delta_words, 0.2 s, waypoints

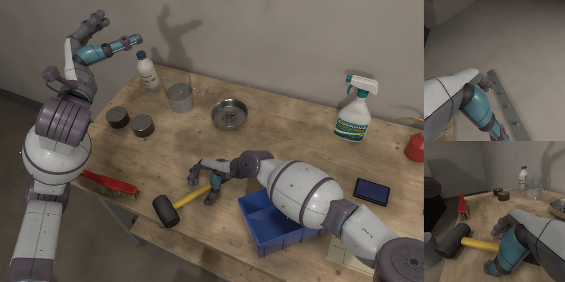R -155 938 529, -51 80 -32, -53 0 85, 68, tips 22 12 153, 34 99 155, 9 100 155. L -265 383 642, 71 -9 70, 70 2 -71, 119, tips 21 14 152, 30 -130 154, 6 -130 154. Camera 968, -10 78 61, 99 12 0

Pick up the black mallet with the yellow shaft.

R right 2 down 6 away 1 tipaway 0 close 8t500504500i500498500m500497499 L right 0t500500500i500500500m500500500
